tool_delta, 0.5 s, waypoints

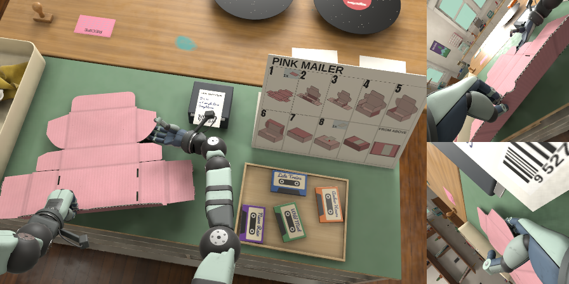R -169 1018 488, -84 -40 38, -36 92 16, 81, tips 14 17 91, 20 112 91, 4 114 97, -13 111 92. L -336 962 222, 0 100 4, 2 4 -100, 0, tips 13 -30 103, 17 -39 104, 4 -39 104, -11 -38 102. Base. Camera 1100, 1 92 38, 100 -1 0

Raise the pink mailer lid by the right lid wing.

R499499499500500500500t499500500i500500500m500499500r500500500 L500500500500500500500t501478490i499515492m500505497r502505498 B500500500
